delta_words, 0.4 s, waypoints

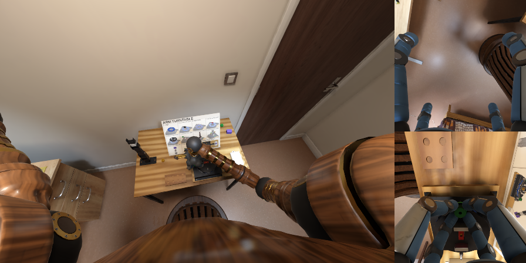R -17 888 318, -1 100 -1, 58 1 81, 20, tips 0 -19 179, 20 0 179, 0 20 179, -20 0 179. L -660 567 -193, 1 100 1, 19 -1 98, 195, tips 0 110 179, 110 0 179, 0 -110 179, -110 0 179. Base. Camera 987, 0 84 55, 100 0 0

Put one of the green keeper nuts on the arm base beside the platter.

R up 1 near 1 cw 47 tipright 1 close 15t500504498i492501496m499494497r506498497 L right 0 B500500500
